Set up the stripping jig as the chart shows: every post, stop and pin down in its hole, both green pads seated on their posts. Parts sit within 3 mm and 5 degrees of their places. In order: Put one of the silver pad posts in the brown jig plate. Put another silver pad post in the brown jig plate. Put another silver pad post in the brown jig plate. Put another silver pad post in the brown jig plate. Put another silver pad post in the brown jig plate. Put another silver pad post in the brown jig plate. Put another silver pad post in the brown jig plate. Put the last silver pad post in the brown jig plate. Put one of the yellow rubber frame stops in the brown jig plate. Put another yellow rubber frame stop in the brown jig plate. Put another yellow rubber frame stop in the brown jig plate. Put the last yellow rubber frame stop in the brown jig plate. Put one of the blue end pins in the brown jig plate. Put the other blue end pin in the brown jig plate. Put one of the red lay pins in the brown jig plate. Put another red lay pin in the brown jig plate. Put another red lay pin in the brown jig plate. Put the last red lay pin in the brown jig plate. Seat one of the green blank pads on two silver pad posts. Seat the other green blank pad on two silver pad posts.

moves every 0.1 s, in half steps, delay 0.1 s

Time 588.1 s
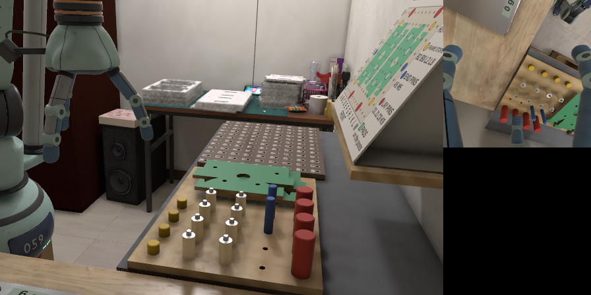C519 R460544384500600500525500597142t500418647i571541647m429541647e402466447

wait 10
R500494500
R500480500e500480500
R503462499e498460499
R506448499e498448499
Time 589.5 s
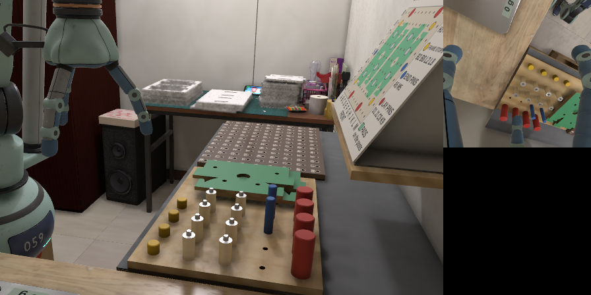C519 R460541385500600500525500597142t500418647i571541647m429541647e402464447

R504448498500500500500e498450499
R500454500e498452499
R499460502e498452499
R500466500e499452497
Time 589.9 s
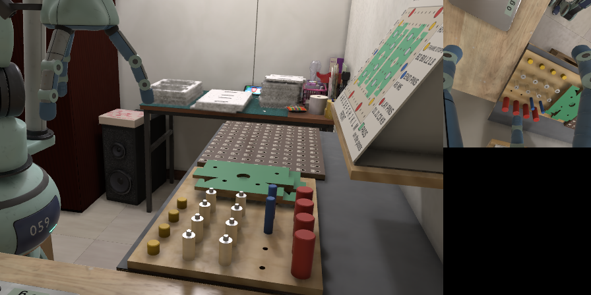C519 R461529384501600500525500597142t500418647i571541647m429541647e402453447

R500480500e502454494
R497498501
hold
hold
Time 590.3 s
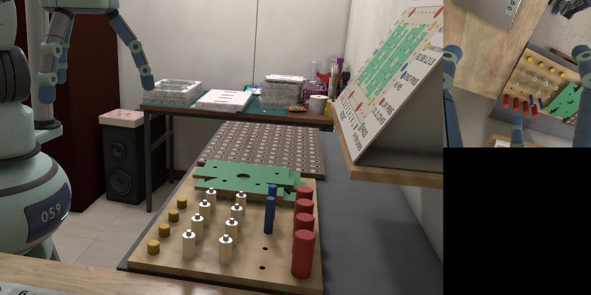C519 R461527384500600500525500597142t500418647i571541647m429541647e401444446

hold
R500494500500500500500
hold
B501502500
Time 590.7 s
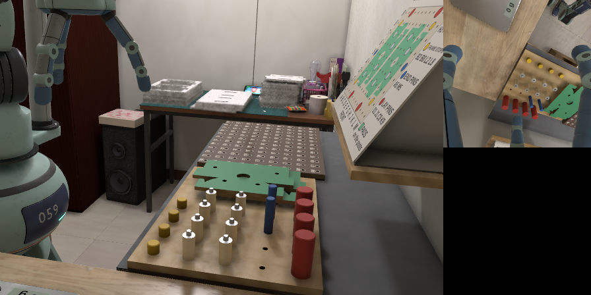C519 R460526385500600500525500597142t500418647i571541647m429541647e401445446

B502506501
B503510501
B504514502
B506517502
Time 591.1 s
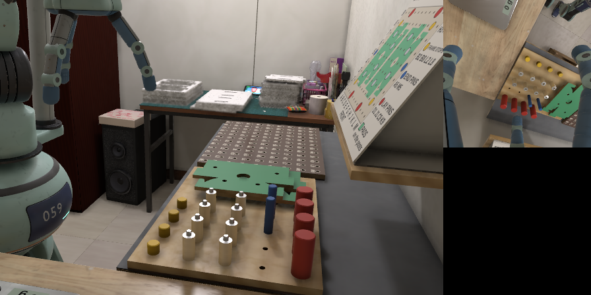C519 R462526387500600500525500597142t500418647i571541647m429541647e403445448

B507520502
B508524503
B508527503
B509529504
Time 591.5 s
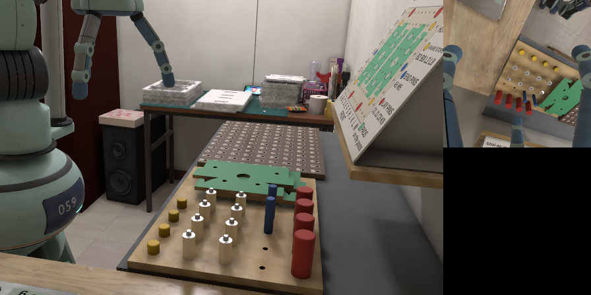C519 R468526396500600500524500597142t500418647i571541647m429541647e408445456

B510532504
B511534504
B511535504
B512536504
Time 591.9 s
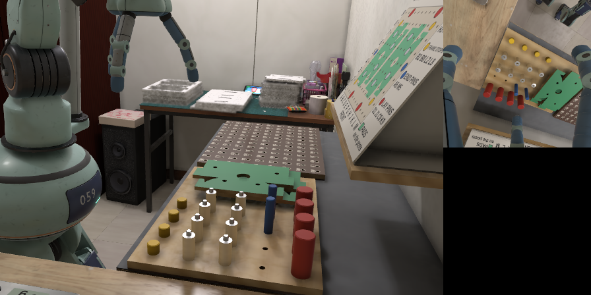C519 R476526410500600500523500597142t500418647i571541647m429541647e415445469

B512538504
B512538505
B512538505
B512537505
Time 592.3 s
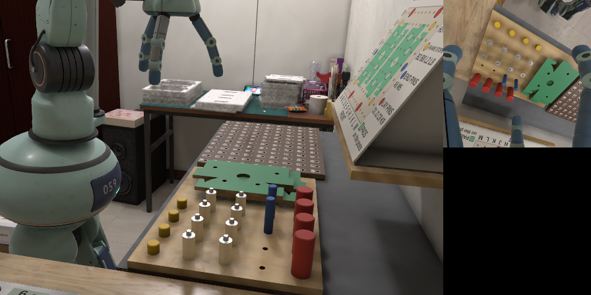C519 R486526426500600500521500598142t500418647i571541647m429541647e424445484

B512537504
B511536504
R500500500 B511535504
B511533504
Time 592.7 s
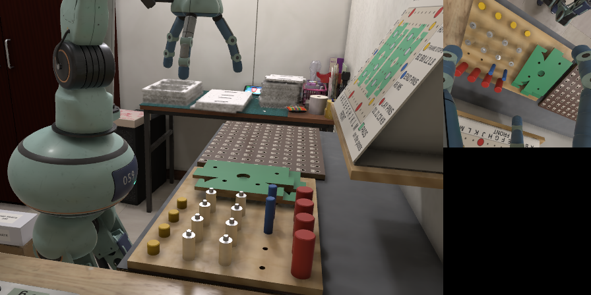C519 R496526442500600500520500598142t500418647i571541647m429541647e433445499

B510531504
B509528504
B508526503
B507523502
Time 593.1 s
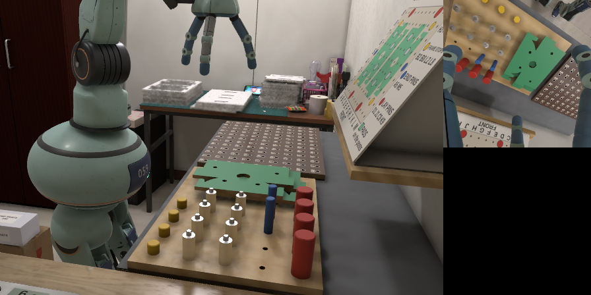C519 R503526455500600500519500598142t500418647i571541647m429541647e440445511

B506520502
B505516502
B504512502
B503508501
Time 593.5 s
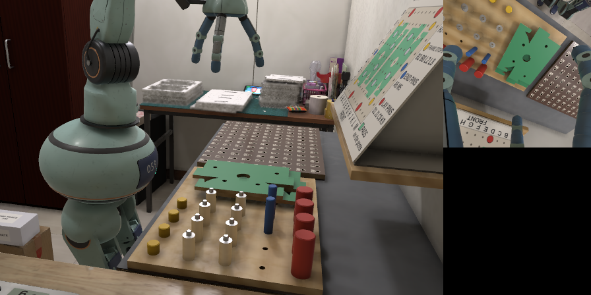C519 R508526463500600500518500598142t500418647i571541647m429541647e445445520

B502504500
hold
hold
hold
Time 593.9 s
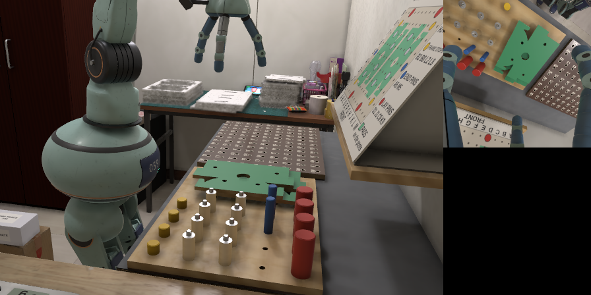C519 R509526464500600500518500598142t500418647i571541647m429541647e446445522

hold
hold
R506512492500498500500t500511500i491495500m509495500
R511528481500496500500t500512500i490494500m510494500
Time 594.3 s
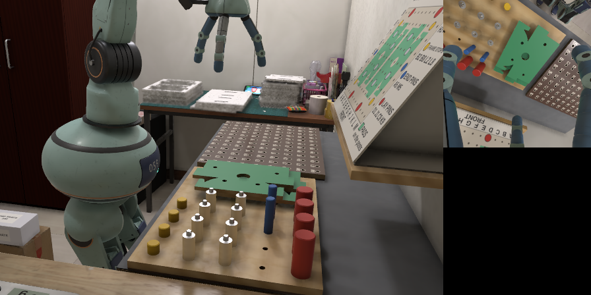C519 R509526464500600500518500598142t500419647i570541647m430541647e446445522

R515548467500494500500t500511500i491495500m509495500
R518566455500490500500t500507499i491495499m509495499
R522580450500486500500t500506500i491495500m509495500
R526588447498484499500t500505500i491495500m509495500
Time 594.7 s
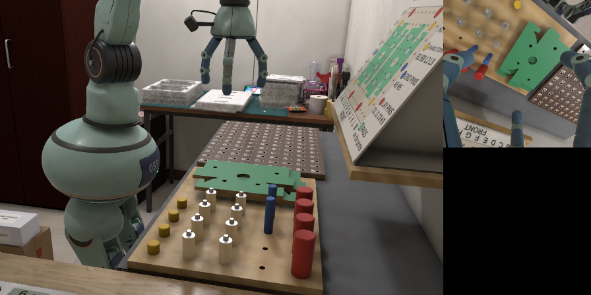C519 R512538456500600501512499599116t500433647i557533647m443533647e452447515

R522594452498482499500t500506500i490494500m510494500
R519598460498482499500t500507500i490494500m510494500
R517602468498482499500t500508500i490494500m510494500
R516600472498482499500t500508500i490494500m510494500
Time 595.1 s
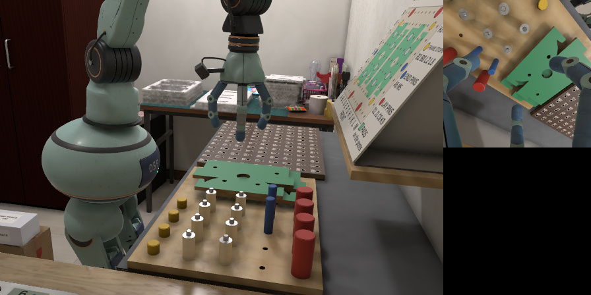C519 R517559446500600501498499600093t500441647i545526647m455526647e463454503

R512594479498484499500t500508500i490494500m510494500
R506588487498488499500t500508500i489494500m511494500
R503572492t500508500i489494500m511494500
R501554496498498499500t500511500i489494500m511494500
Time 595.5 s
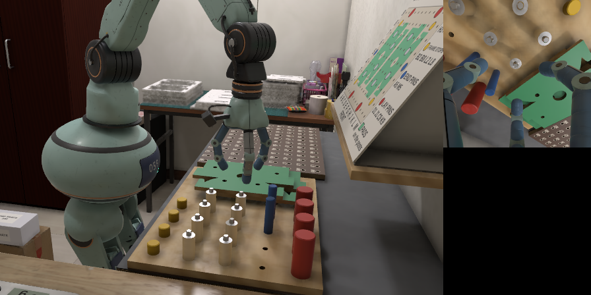C519 R519579442500600500488499599068t500451647i533519647m467519647e472462493

R498538499t500512500i494496500m506496500
R499526502t500512500i495497500m505497500
R501512503t500513500i496498500m504498500
Rt500503499i495497498m505497498
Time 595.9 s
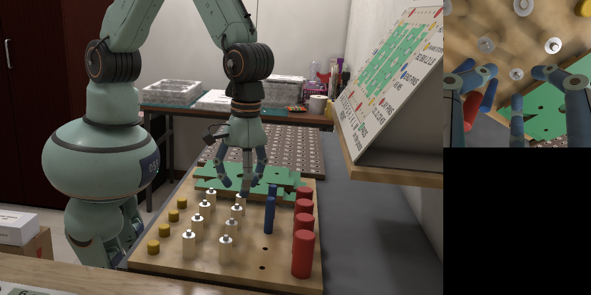C519 R519587442500600500487500599045t500465647i525514647m475514647e475466490

Rt500512496i483490493m517490493
Rt500504499i496498499m504498499
Rt500512497i489494495m511494495
R500502500t500499502i508505503m492505503
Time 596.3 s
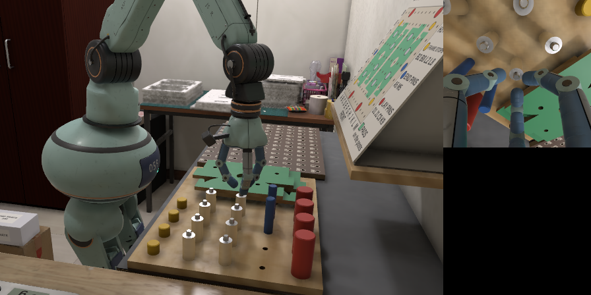C519 R519587442500600500487500599023t500475645i515508644m485508644e475466490

R500510500
R500520500
R501526498
R501528498i502501501m498501501
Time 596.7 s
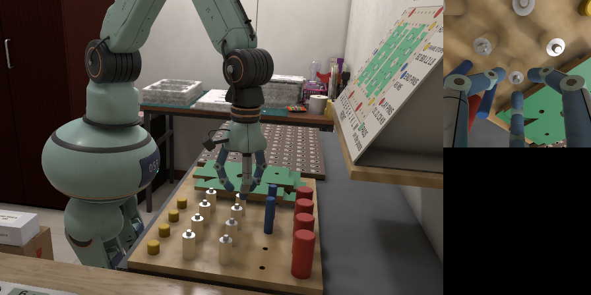C519 R519590442500600500487500599033t500474646i521512646m479512646e476467489

R500522500
R500516500
R502508501
hold
